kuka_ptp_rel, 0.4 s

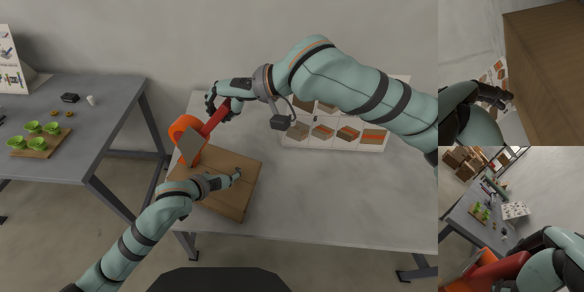R joints 72 52 -45 120 91 -64 35, 440 0 348, 16 30 -94, 39 85 34, 16, tips 14 24 104, 18 52 105, 3 52 104. L joints 13 14 -37 122 30 -63 -44, 427 -7 128, 82 -4 -57, 2 100 -5, 81, tips 15 7 103, 24 -90 104, 3 -90 105. Torso joints 276. Base. Head 0 45. Camera 121 -2 620, 64 0 -77, 0 -100 0

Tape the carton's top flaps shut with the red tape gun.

R: PTP_REL {A1 -3.30, A2 4.32, A3 2.37, A4 3.71, A5 1.05, A6 1.80, A7 -1.63}
R: GRIP(1.3)
L: PTP_REL {A1 3.61, A2 15.68, A3 -2.27, A4 3.36, A5 18.26, A6 8.57, A7 -9.15}
L: SET_thumb({thumb_x -0.3, thumb_y 0.1, thumb_z -0.3})
L: SET_index({index_x -3.5, index_y 3.5, index_z 0.8})
